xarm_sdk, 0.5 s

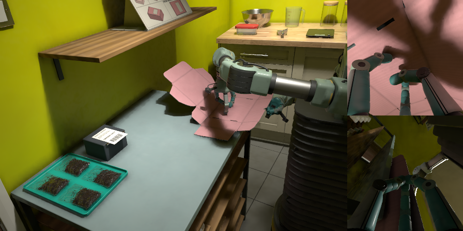R 350 -29 792, 5 98 19, -31 -17 94, 0, tips 0 -5 146, 5 3 146, -4 3 147. L 542 52 820, 0 -1 -100, 100 0 0, 48, tips 0 -22 117, 31 -19 146, -33 -18 146. Base. Camera 166 1142 1413, 45 -75 -48, -88 -47 -8
right.set_servo_cartesian([350.3, -29.1, 792.3, 78.6, 17.2, 173.9])
right.set_gripper_position(0)
right.move_thumb(0.0, -5.4, 145.8)
right.move_index(5.3, 2.8, 146.1)
right.move_middle(-4.4, 3.0, 146.8)
left.set_servo_cartesian([542.0, 51.6, 819.6, -179.8, 0.4, 90.2])
left.set_gripper_position(284)
left.move_thumb(0.0, -21.9, 117.4)
left.move_index(30.6, -19.2, 145.6)
left.move_middle(-32.6, -18.1, 146.1)
base.move(0.0, 0.0, 0.0)

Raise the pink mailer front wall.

right.set_servo_cartesian([353.6, -31.7, 815.7, 82.5, 1.9, 176.3])
right.set_gripper_position(291)
right.move_thumb(0.0, 24.2, 122.9)
right.move_index(-30.8, -17.5, 108.9)
right.move_middle(32.5, -18.6, 107.5)
left.set_servo_cartesian([542.3, 53.0, 810.1, -180.1, -0.3, 90.1])
left.set_gripper_position(290)
left.move_thumb(0.0, -20.9, 119.4)
left.move_index(30.9, -19.0, 146.1)
left.move_middle(-34.0, -19.2, 147.6)
base.move(-0.2, 0.0, 0.0)
